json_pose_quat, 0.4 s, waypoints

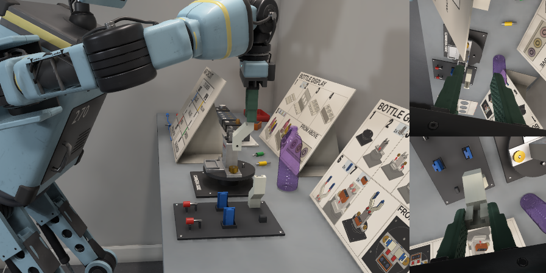R 560 -197 241, 2 8 -100, -8 99 8, 26. L 501 212 364, 7 -37 -93, 98 19 0, 33. Base. Camera 527 -1025 425, -8 96 -28, 100 9 3
{"right": {"position": [0.560, -0.197, 0.241], "rotation": [0.013, -0.042, 0.998, 0.039], "gripper": 0.026}, "left": {"position": [0.501, 0.212, 0.364], "rotation": [0.147, 0.625, 0.757, -0.121], "gripper": 0.033}, "base": [0.000, 0.000, 0.000]}

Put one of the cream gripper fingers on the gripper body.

{"right": {"position": [0.537, -0.122, 0.260], "rotation": [0.019, -0.356, 0.934, 0.028], "gripper": 0.000}, "base": [0.000, 0.000, 0.001]}
